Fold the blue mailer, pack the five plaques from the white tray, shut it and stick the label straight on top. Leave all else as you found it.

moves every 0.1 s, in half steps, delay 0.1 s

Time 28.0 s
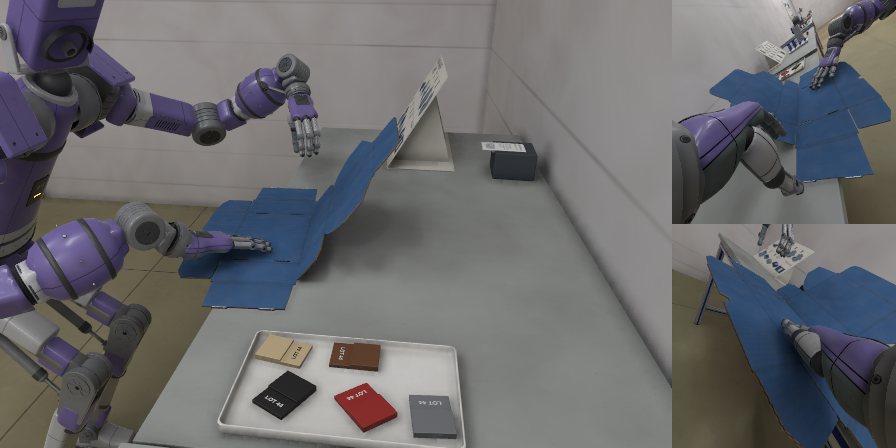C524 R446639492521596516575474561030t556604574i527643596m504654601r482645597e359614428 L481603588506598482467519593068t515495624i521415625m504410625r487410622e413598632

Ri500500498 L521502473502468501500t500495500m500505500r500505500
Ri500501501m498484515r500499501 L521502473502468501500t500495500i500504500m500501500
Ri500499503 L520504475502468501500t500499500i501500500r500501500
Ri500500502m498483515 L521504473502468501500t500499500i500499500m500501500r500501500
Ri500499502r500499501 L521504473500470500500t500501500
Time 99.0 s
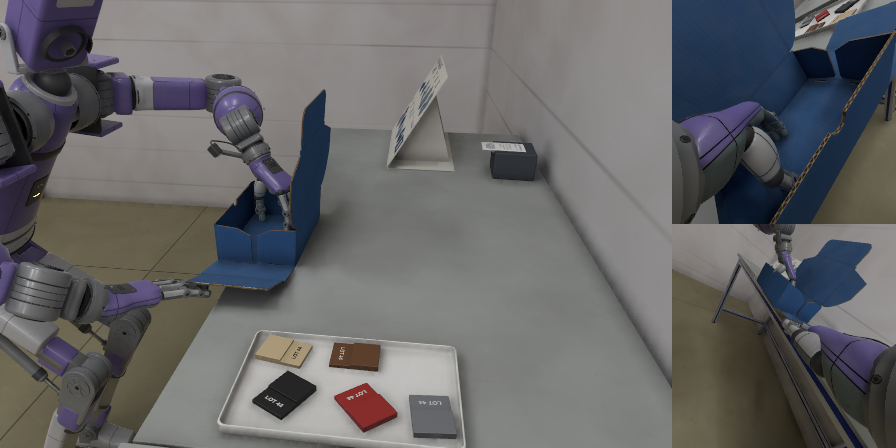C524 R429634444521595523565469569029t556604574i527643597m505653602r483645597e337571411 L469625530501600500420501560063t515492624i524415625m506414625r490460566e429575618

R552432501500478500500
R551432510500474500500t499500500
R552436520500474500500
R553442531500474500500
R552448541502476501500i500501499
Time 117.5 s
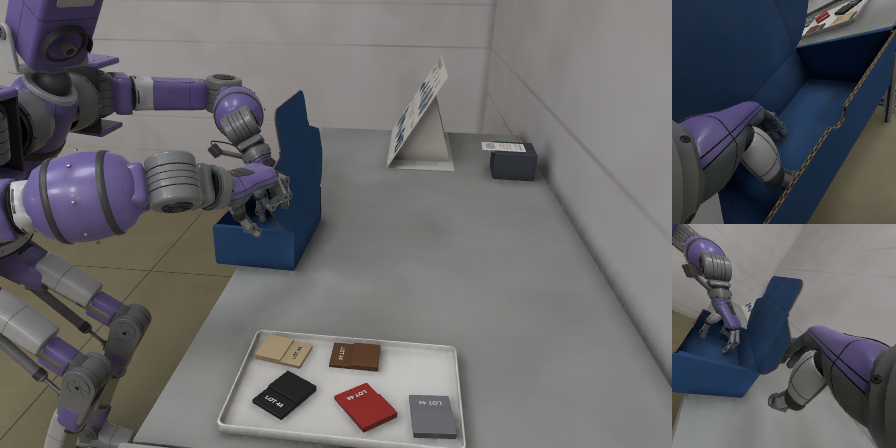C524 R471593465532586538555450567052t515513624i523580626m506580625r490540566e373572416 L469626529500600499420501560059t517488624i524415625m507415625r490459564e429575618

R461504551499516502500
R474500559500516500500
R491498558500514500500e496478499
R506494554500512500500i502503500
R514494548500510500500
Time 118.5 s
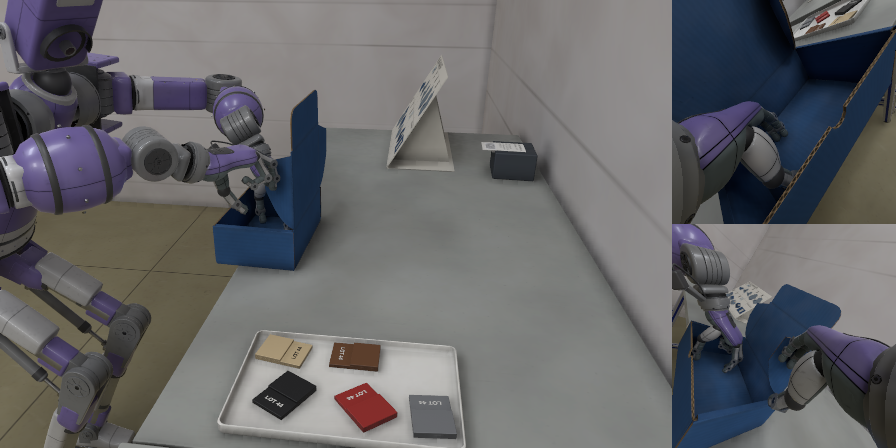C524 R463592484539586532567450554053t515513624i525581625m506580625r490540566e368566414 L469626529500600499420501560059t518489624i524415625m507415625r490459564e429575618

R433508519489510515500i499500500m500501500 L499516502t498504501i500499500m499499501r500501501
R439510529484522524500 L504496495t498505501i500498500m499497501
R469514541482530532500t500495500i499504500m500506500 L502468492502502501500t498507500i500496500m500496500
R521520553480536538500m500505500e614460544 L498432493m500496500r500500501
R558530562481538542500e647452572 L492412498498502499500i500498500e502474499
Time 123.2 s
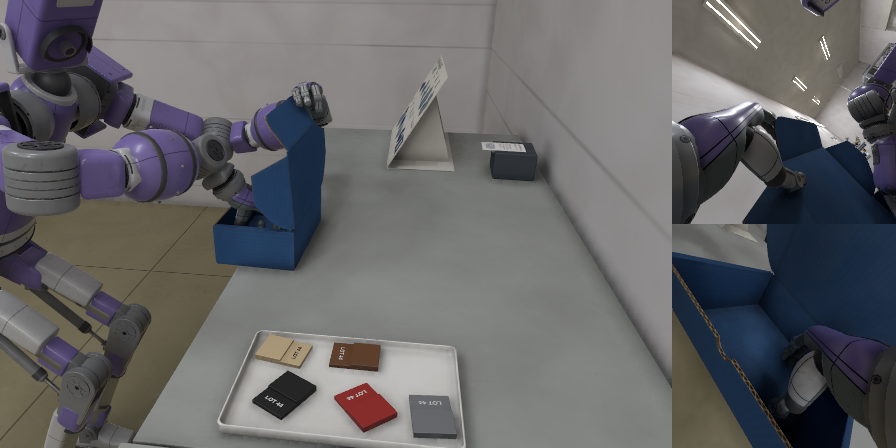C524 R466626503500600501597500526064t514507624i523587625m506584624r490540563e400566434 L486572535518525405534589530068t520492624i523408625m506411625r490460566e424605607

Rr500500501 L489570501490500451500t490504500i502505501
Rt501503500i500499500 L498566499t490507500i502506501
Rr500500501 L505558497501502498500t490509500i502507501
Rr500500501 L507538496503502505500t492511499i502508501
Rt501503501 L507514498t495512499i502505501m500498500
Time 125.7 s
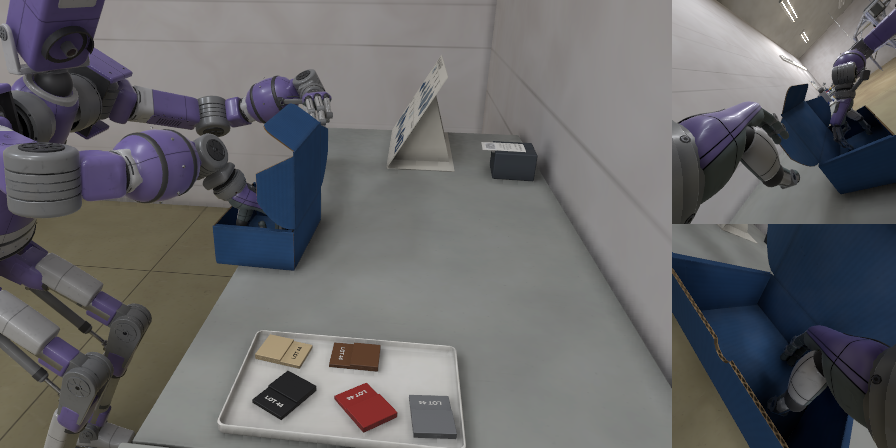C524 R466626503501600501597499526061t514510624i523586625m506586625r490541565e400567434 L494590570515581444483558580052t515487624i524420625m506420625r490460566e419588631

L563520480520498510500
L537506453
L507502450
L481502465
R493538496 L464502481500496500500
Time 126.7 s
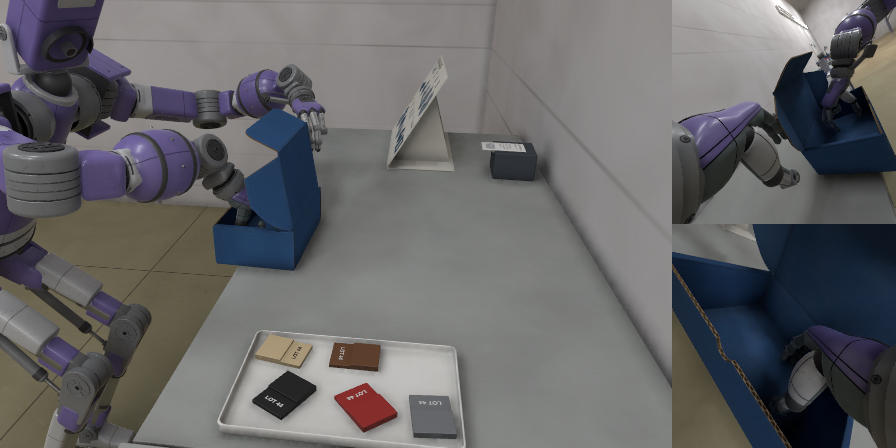C524 R466626503500600500597500526061t513511624i523585625m506587625r490541565e400567434 L484594560517587454471549582052t515487624i523421625m506420625r490460566e413589638

L455500457498482501500i501499500
L473496452500486500500i502498500
L487494452500488500500
L494494450500490500500i502497500
L499496456500492500500i501496501
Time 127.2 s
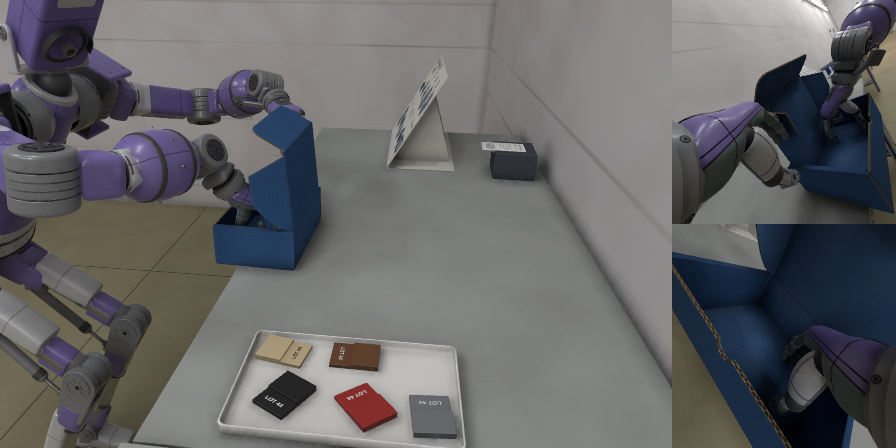C524 R466626503500600500597500526061t513511624i523585625m506587625r490541565e400567434 L477593548523587456459550576051t515487624i524422625m506420625r490460566e411588640

L502498471
L497500489i500499500
L473504506m501498500
L445508516505498504500i499501499m501497500e465482538
L430506510515488511500
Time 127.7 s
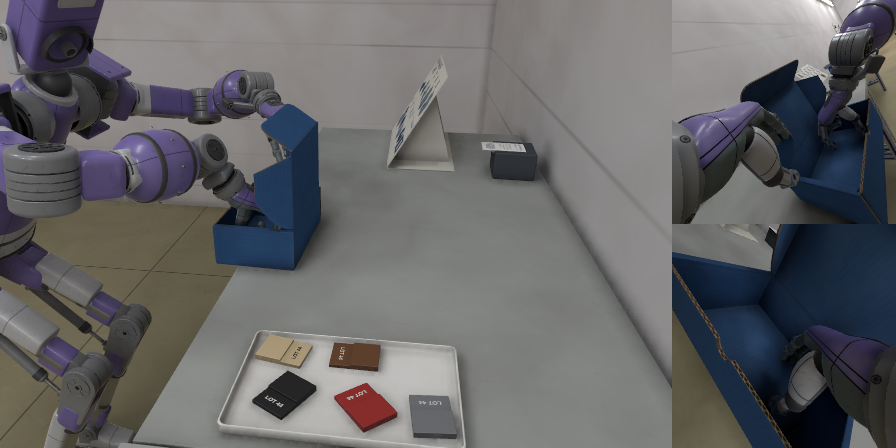C524 R466626503500600500597500526061t513511624i523586625m506587625r490541565e400567434 L470593546524587457457549576052t515487624i524419625m506420625r490460566e408586642

L431502506524478516500m500499500
L461492530519486512500
L491482562510500507500m500501500
L510474583505508504500
L516472584502512501500
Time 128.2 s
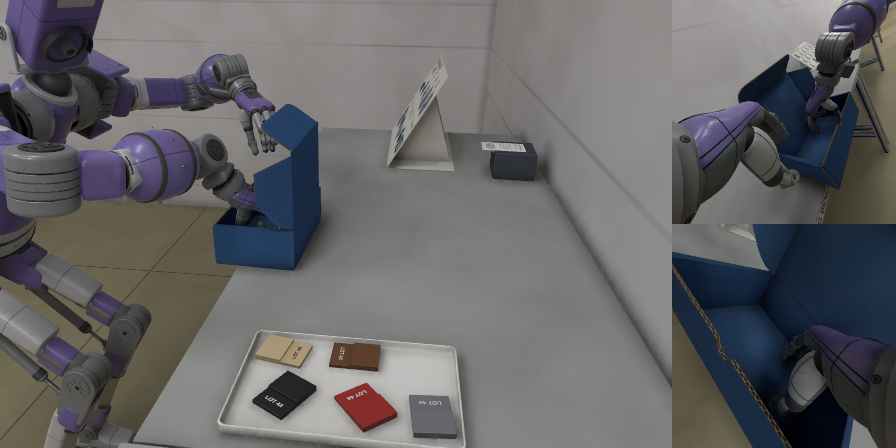C524 R466626503500600500597500526061t514511624i523586625m506587625r490541565e400567434 L461589561519594471449534579052t515487624i524419625m507420625r490460566e401578649

L516470582500512500500
L513474573499510502500
L511486547499506502500
L508496521500504500500
L506500506
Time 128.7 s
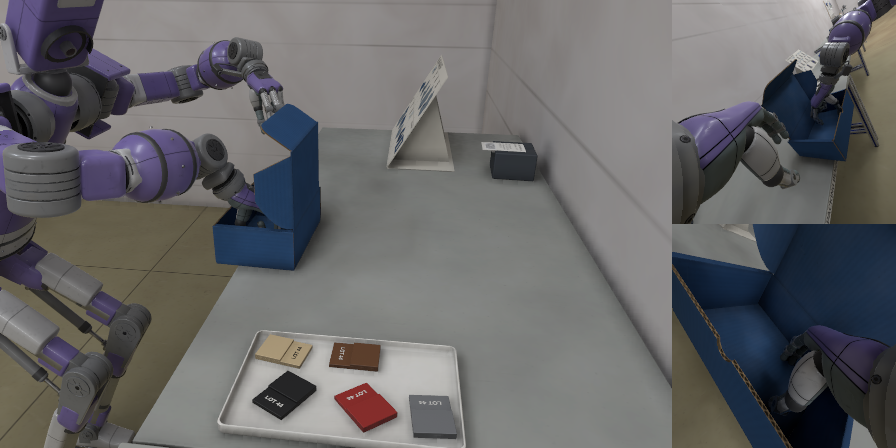C524 R466626503500600500597500526061t514511624i523586625m506587625r490541565e400567434 L463584574517594469454535582052t515487624i524419625m507420625r490460566e394575654

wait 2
L502502499
hold
L502500499
L501500498
hold
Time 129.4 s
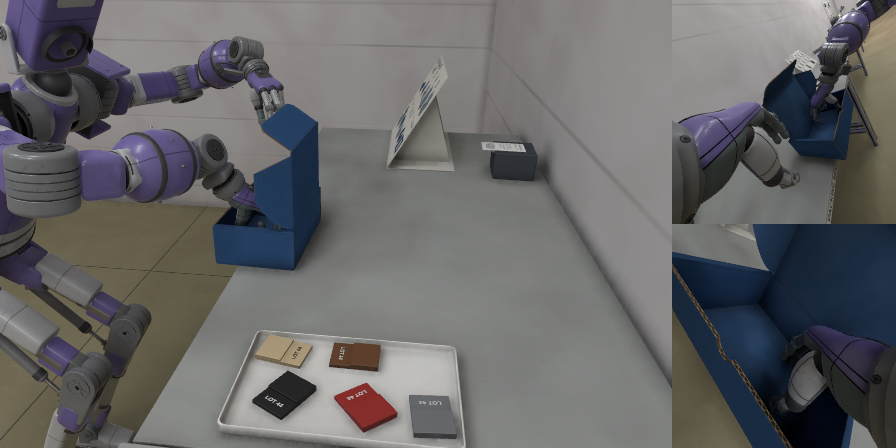C524 R466626503500600500597500526061t514511624i523586625m506587625r490541565e400567434 L463584575517594470454535582052t515487624i524419625m507420625r490460566e394575654

hold
hold
R492512498 L494516458510478514500t500495500i500505500m500505500
R490484499t501497500i500501500m500500501r500500501 L486528416519456527500
R487446500t501496500i500501500e492468493 L482528396522446530500t500495500m500505500e598498432
R482408503t501497500m500501500e488448492 L478526395522444530500t500498500i500501500m500501500e612490407
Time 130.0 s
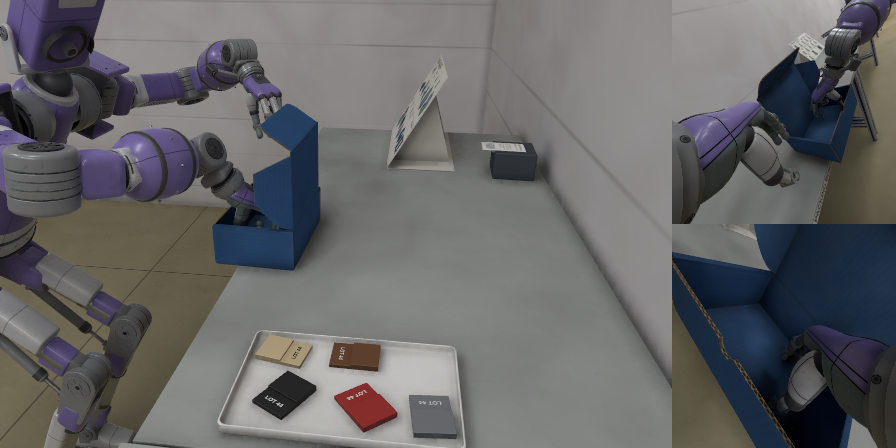C524 R464623502499600500597501526063t514509624i523586625m506587625r490541565e399564433 L460588563509598481434520573044t515483624i524424625m507424625r490460566e407575646

R477394506e490446493 L479526397522442530500t501489499i500505500m500505499r500500498e613484384
R476394503t500502500i500498500m500498500 L482530396522442530500t500501500i500499500m500501500r500500501
R466420473501496496500t500505500i500497500 L482534400523446528500t500492499i500504500m500505499r500500499
R451454435503492490500t500501500i500498500m500499500 L481538411521452525500t499504500i500499500m500498500r500500501e562478373
R440470415505490489500t500501500m500499500e390510429 L486550437514468517500i500501500e532482416
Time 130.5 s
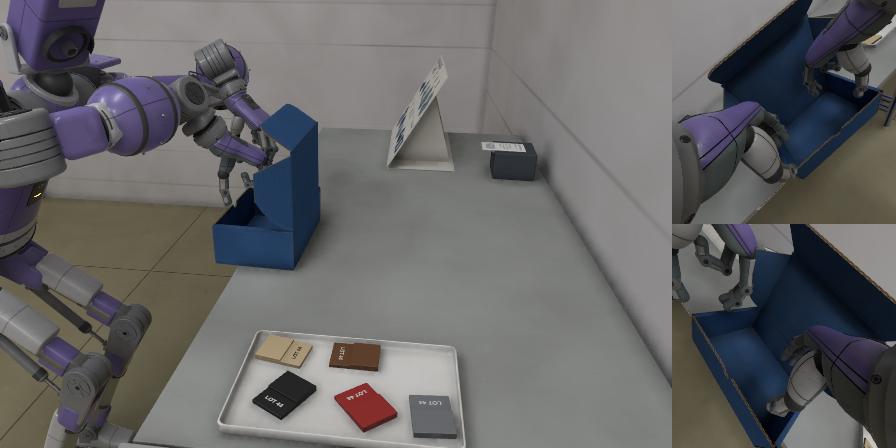C524 R455597497504600501596496529060t515510624i523585625m506585626r490541566e389555426 L454597535483598502405483526034t515476624i524427625m507429624r490460565e432571611

R439476412505490489500t500499500e384516435 L492566470506484508500m500497501e510506468
R442476417504490489500e380524446 L498574493501494502500
R442476415504490489500e378526460 L498574499t500499500i500501500m500501500
R444474410503492490500 L498552499t500495500i500504500m500505500
R448478411505494491500 L500520500
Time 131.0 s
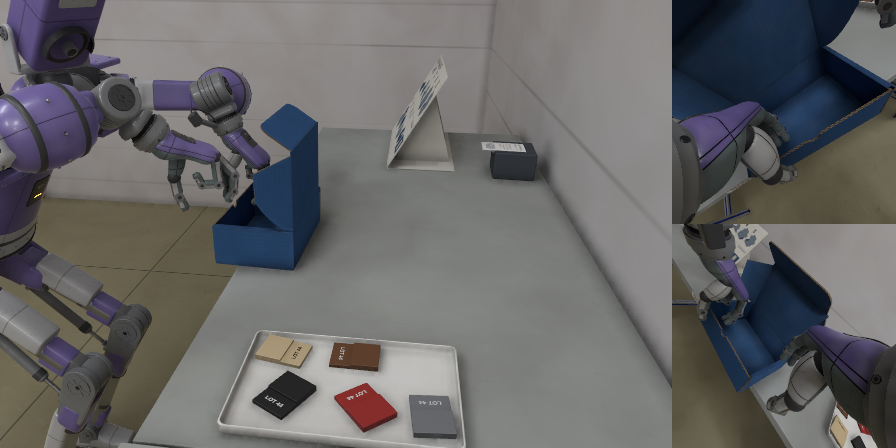C524 R441591475514599506592485536061t515509624i523585625m506585626r490541566e355561412 L453614531479598504404479518038t515480624i524427625m507426625r490460566e433576608

R461482409504500495500 Li500504500m500505500
R476488403500510500500 Lt500497500i500504500m500505500
R491496399500518506500 L500500500i500504500m500505500
R501500396500524508500 Lt500497500i500504500m500505500
R505500397497528510500 Lt500497500i500504500m500505500
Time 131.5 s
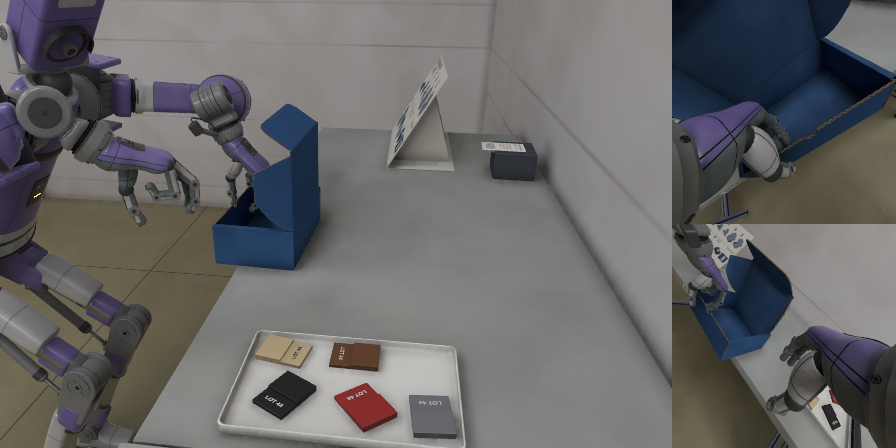C524 R434587448516599507594483528061t515509624i523585625m506585626r490541566e337566411 L453615531479598504404479518025t515474624i524433625m507434625r490460566e433576608

R507500395497528510500 Lt500497500i500504500m500505500
R507500395499528510500 Lt500497500i500504500m500505500
R506500393499530510500 Lt500497500i500504500m500505500
R506500393497528510500 Lt500496500i500504500m500505500
R508500394497528510500 Lt500496500i500504500m500505500
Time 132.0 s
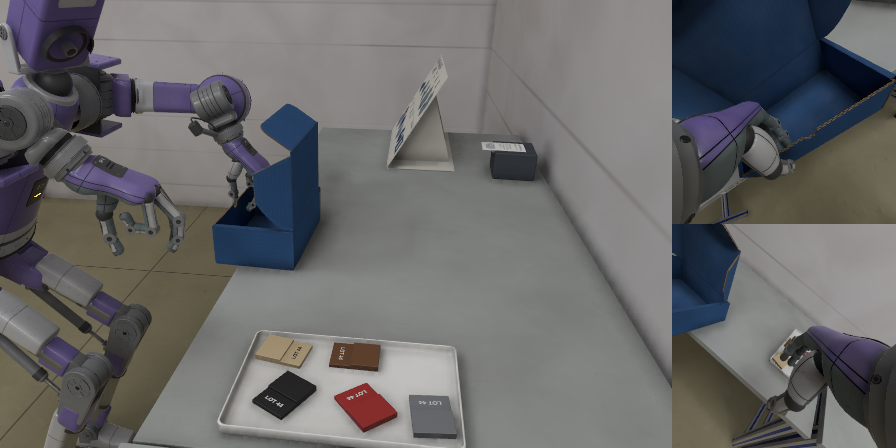C524 R435587419508600503600492502061t515509624i523585625m506585626r490541566e338566411 L453615531479598504404479518014t515470624i524439625m507442625r490460566e433576608

R507500395497528510500 Lt500496500i500504500m500505500
R507500395498528508500 Lt500496500i500504500m500505500
R504502432498518506500 Lt500496500i500504500
R501500475 Lt500496500i500505500
R502498499 Lt500501500i500505500m500501499
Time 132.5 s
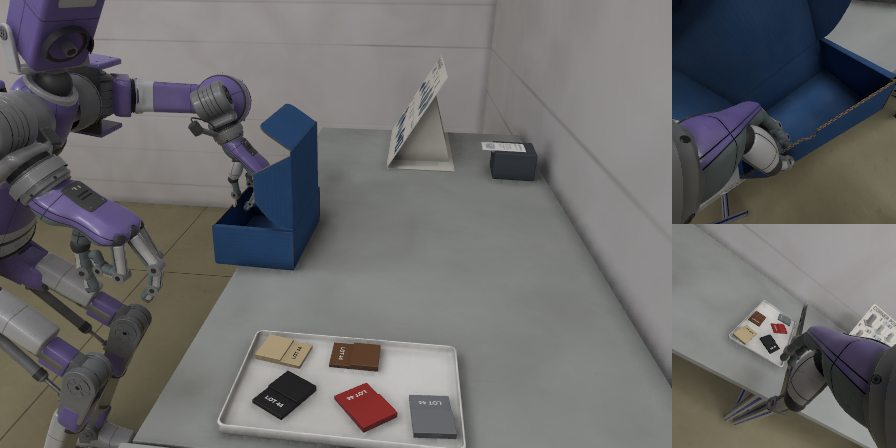C524 R436587396501600501598500482061t515509624i523585625m506585626r490541566e343565411 L453615531479598504404479518003t515465624i524445625m507448626r490460566e433576608

L502500499t501491497i499503498m499506497r500500499
L522500482500498500500t502478491i498508495m498512493r500500497
L550500461500494500500t504466484i497512493m498516491
L565500451500492500500i497512494m499516491r500500497
L568500450500492500500r500500497
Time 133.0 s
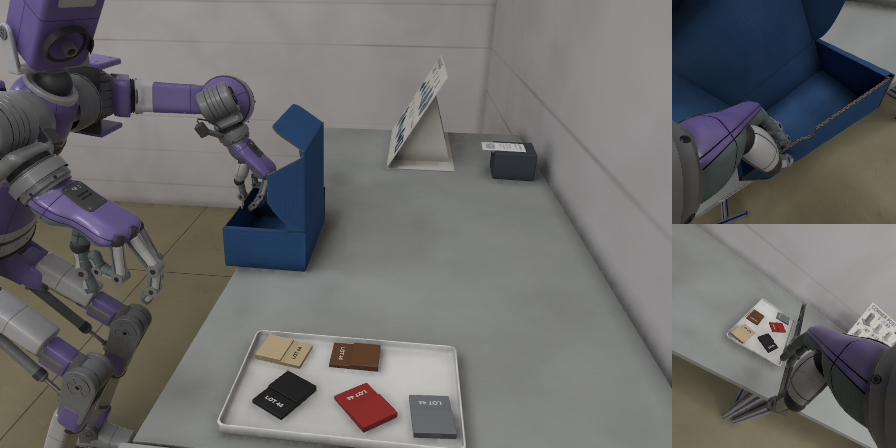C524 R436587396501600500598499482061t515509624i523585625m506585626r490541566e343565411 L462615524479598503403478515000t515462624i524449624m506450625r490460563e435576600

L566500449500492500500t504469484
L566500449500492500500r500500497
L568500450499492498500t503469484r500499497
L568500450499492498500e501482429
L566502449500492500500
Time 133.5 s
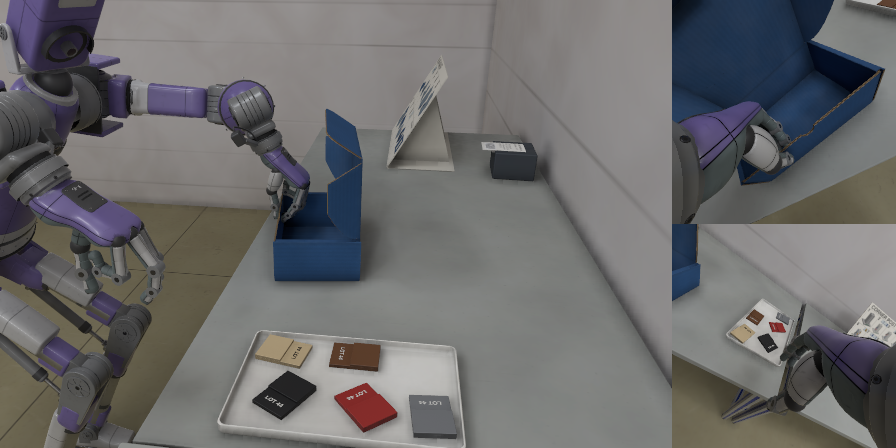C524 R436587396501600500598499482061t515509624i523585625m506585626r490541566e343565411 L478615511478598502403478508000t516462624i523449624m506450625r490459559e437573580

L566500449501492498500r500499498
L544500465499496498500
Lt502474488i497511495m498513492
L504500499t500488496i499505498m499506497r500500501
Lt500501500i501500500m499500500r500501501
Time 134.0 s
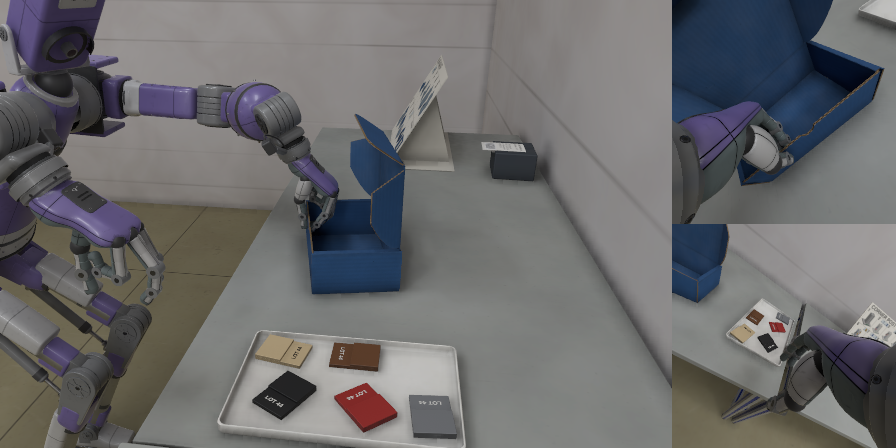C524 R436587396501600500598499482061t515509624i523585625m506585626r490541566e343565411 L489615503478598501402478504000t516462624i523448624m507450625r490458556e435571567

Lt500501500i500499500m500499500
Lt500501500i500498500m500498500
Lt500501500i500497500m500497500
Lt500503500i500495500m500494500r500500501
Lt500510500i500489501m500486500r500501504
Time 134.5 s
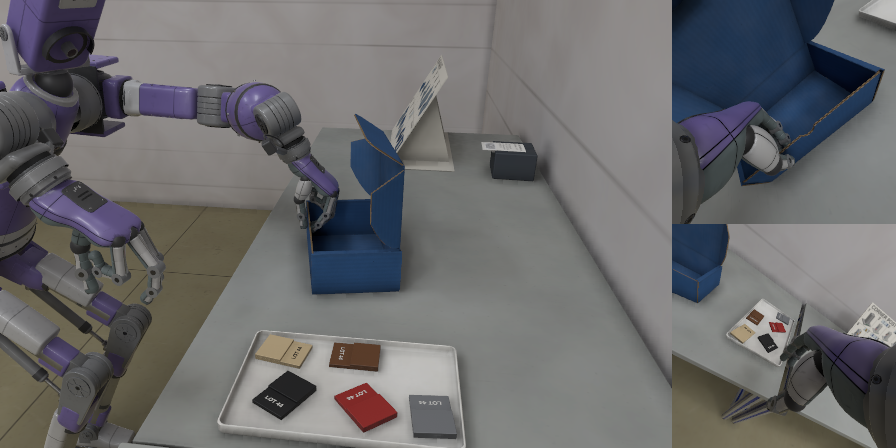C524 R436587396501600500598499482061t515509624i523585625m506585626r490541566e343565411 L489615503479598501402479504005t516466624i524445624m506446625r490459558e435571568

Lt499509500i500489501m500487500r500501506
Lt499506500r500501506
Li500496500m500496500r500500504
Lr500500503
L500498500i500499500
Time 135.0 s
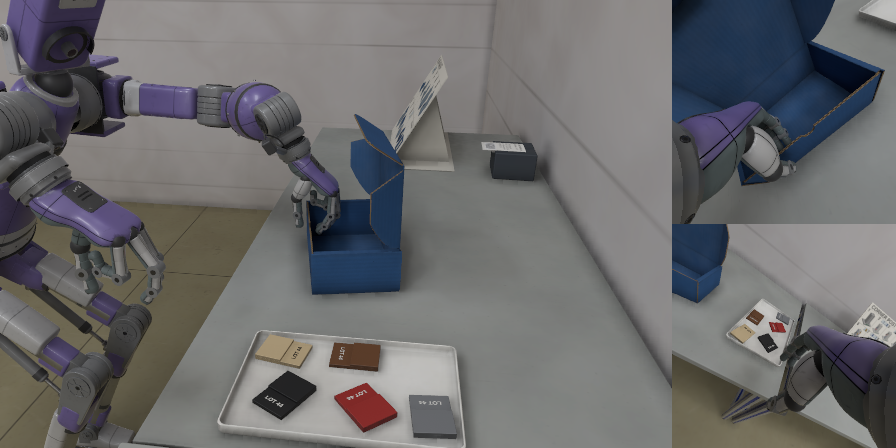C524 R436587396501600500598499482061t515509624i523585625m506585626r490541566e343565411 L489615503479598501402479504026t515474624i524433625m506433625r490460565e435571568

L500470500
L499432502
L495418509499504498500
L491422522497508495500
L482446551494518492500e511486585
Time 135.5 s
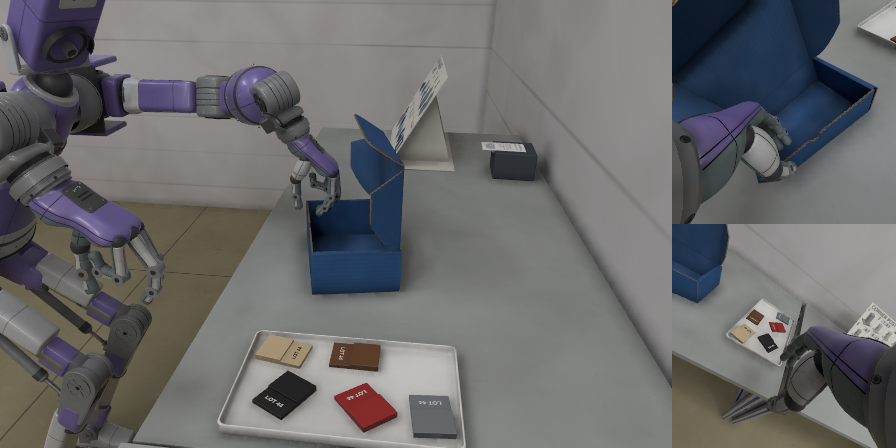C524 R436587396501600500598499482061t515509624i523585625m506585626r490541566e343565411 L489601504480598500402480506027t515474624i524433625m506433625r490460566e436564571

R500500500 L472468577490530486500e509508633
L464480598489538482500e498524656
L459482605487542481500e480528659
L458484604487542481500e463526654
L459482607487542481500
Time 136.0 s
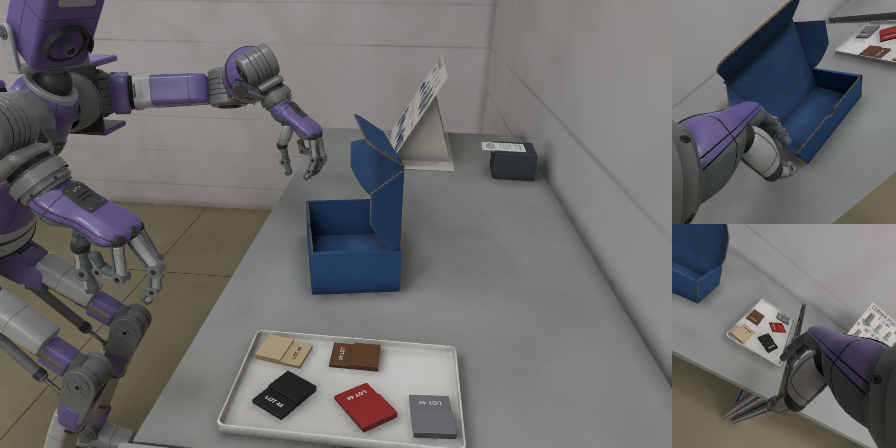C524 R436587396501600500598499482061t515509624i523585625m506585626r490541566e343564411 L481592527496600494407498537027t515474624i524433625m506433625r490460566e433568610

L458482609487542481500
L459484607487542481500
L461484605487542481500
L460482609487544481500
L461482605489542482500
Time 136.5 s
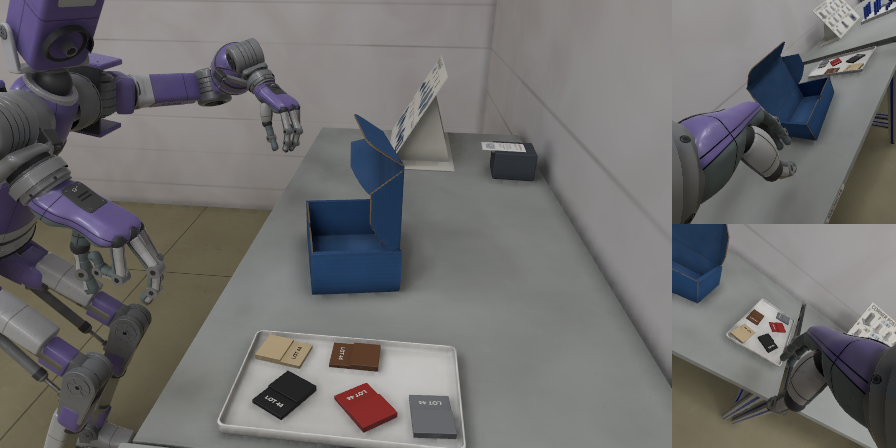C524 R436587396501600500598499482061t515509624i523585625m506585626r490541566e343564411 L470587556511598481431521569027t515474624i524433625m506433625r490460566e410574644

L465484600489538482500
L475488574490530486500
L488494538494516494500
L497498516
L501500504500502500500
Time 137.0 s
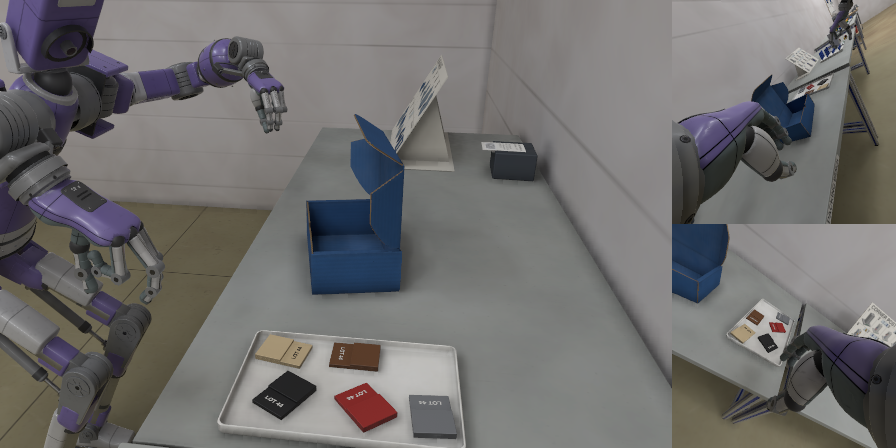C524 R436587396501600500598499482061t515509624i523585625m506585626r490541566e343564411 L463584574517594470454534582027t515474624i524433625m506433625r490460566e393573655

hold
L500500500
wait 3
R498498501 L498498501
hold
R498498499
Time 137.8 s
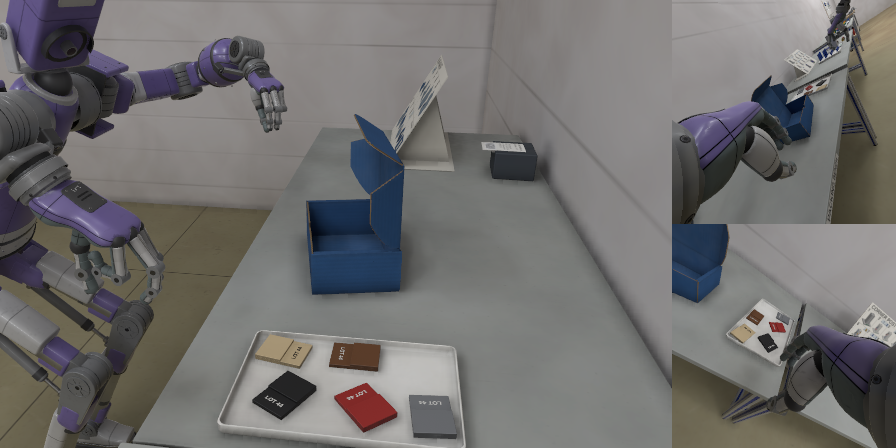C524 R436587396501600500598499482061t515509624i523585625m506585626r490541566e343564411 L463583575516594470454534582027t515474624i524433625m506433625r490460566e393572655

hold
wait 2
B502497501
B507492503
B512486505
B517481507
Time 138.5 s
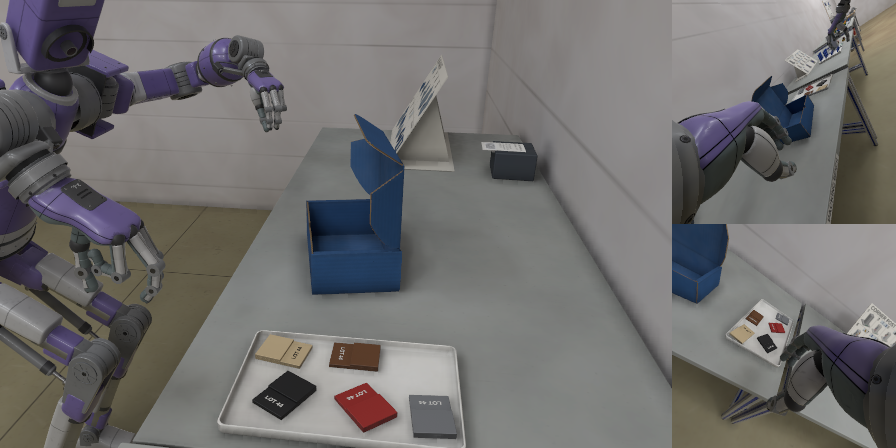C524 R438587394501600500598499482061t515509624i523585625m506585626r490541566e346564408 L464583573517594470454534582027t515474624i524433625m506433625r490460566e395572652

B521476509
B525472510
B528468511
B530467512
B531466513
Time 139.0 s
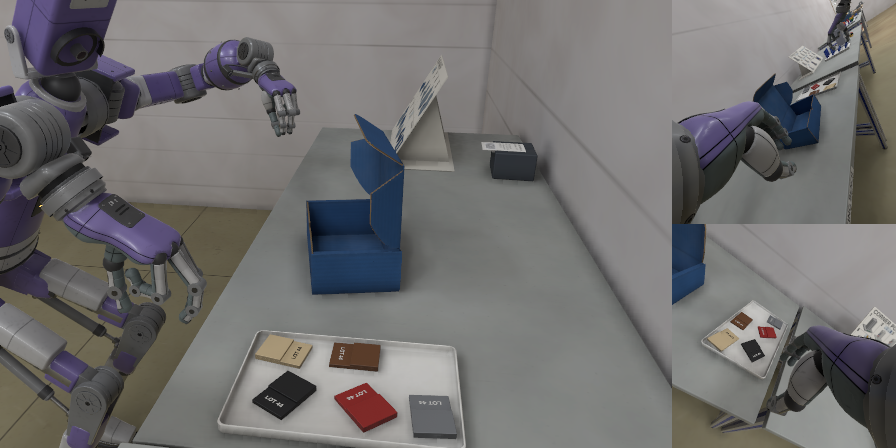C524 R454587381501600500599499486061t515509624i523585625m506585626r490541566e363564391 L474583561518594471451534580027t515474624i524433625m506433625r490460566e402572637

B531466513
B530466513
B528468512
B526471511
B522475509
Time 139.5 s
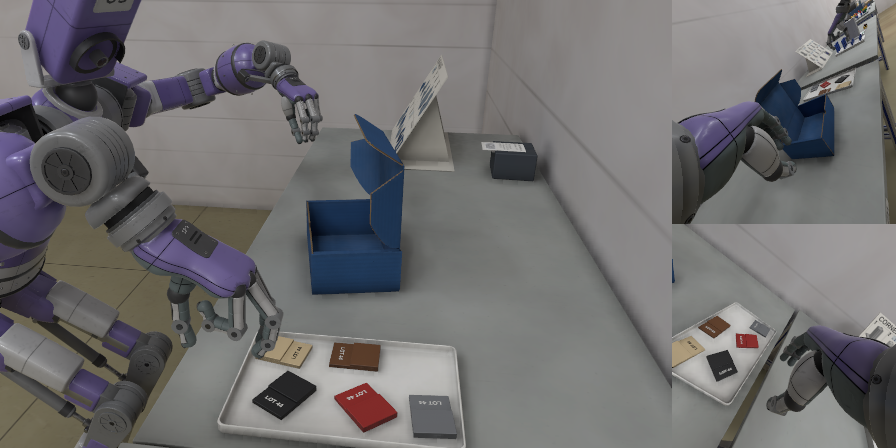C524 R476587367501600501600499491061t515509624i523585625m506585626r490541566e384564373 L486583548519594472447534578027t515474624i524433625m506433625r490460566e411572620

B518480507
B513485505
B509490504
hold
R499498502
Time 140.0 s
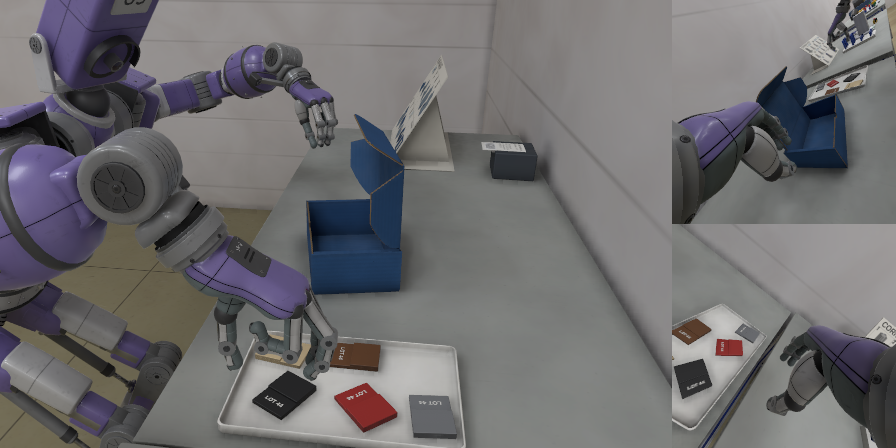C524 R486587361501600501600499493061t515509624i523585625m506585626r490541566e393564366 L493583542520594472445534576027t515474624i524433625m506433625r490460566e415572613

hold
hold
hold
hold
hold
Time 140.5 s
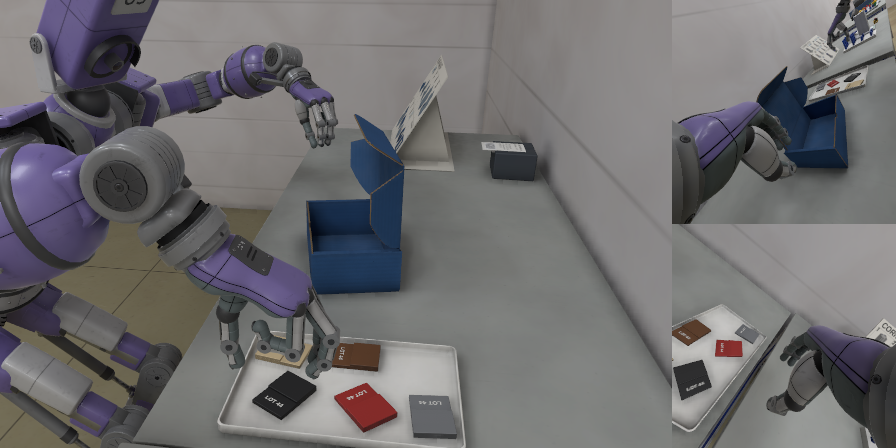C524 R486587361501600500600499493061t515509624i523585625m506585626r490541566e392564366 L493583542520594472445534576027t515474624i524433625m506433625r490460566e415572614

R521510542500470500500i500499500
R542520582500440500500t500505500i500497500m500497499
R552524597500430500500t500501500i500499500m501500500
R552522597500428500500m500499500
R548522596500430500500
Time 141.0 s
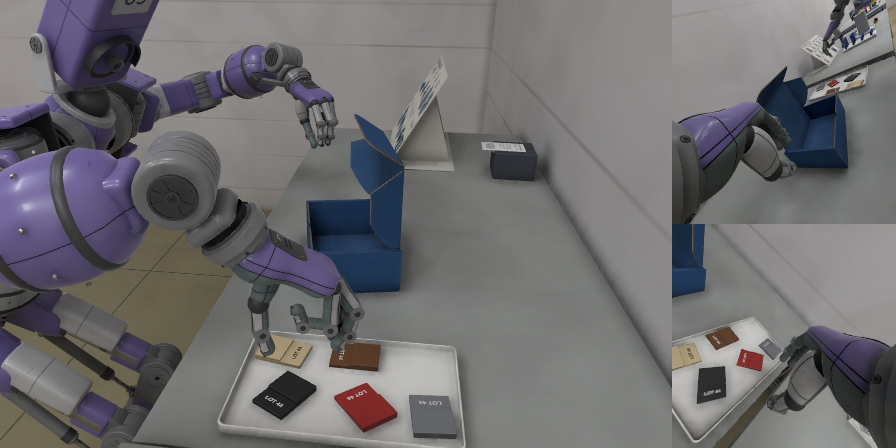C524 R495591378501600501594499535057t515511624i523583625m506584625r490541566e405564368 L493584542520594472445534576027t515474624i524433625m506433625r490460566e415572614

R550524597501430498500
R550524597501428498500e589500536
R548524594500430500500e599496547
R547530592500432500500
R540542579500434500500
